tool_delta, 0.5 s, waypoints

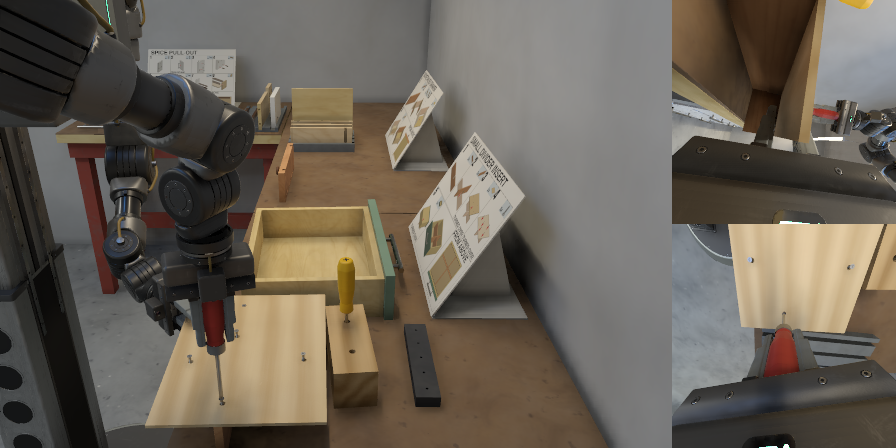R -164 455 628, -1 100 -1, 95 1 31, 27. L -245 581 827, 67 0 -75, 0 -100 0, 22. Base. Camera 1469, 0 42 91, 100 0 0

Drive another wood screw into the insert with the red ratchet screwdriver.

R500500506499501642473 L500500501500500500500 B500500500
